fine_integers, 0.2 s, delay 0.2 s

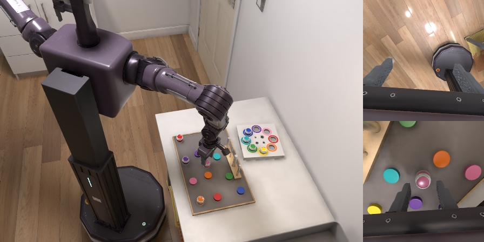R 104 -464 67, 0 0 -100, -96 28 0, 46. L 437 421 342, 0 0 -100, 0 -100 0, 110. Base. Camera -688 -643 1302, 59 23 -77, 38 -92 2
10409,-46426,6691,18857,-25113,-72,4575,43687,42131,34219,31412,-8,-31,11000,0,0,0

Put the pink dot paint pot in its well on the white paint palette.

10363,-46406,6509,18879,-25088,-59,4575,43617,42189,34224,31407,-8,-9,11000,-7,8,0
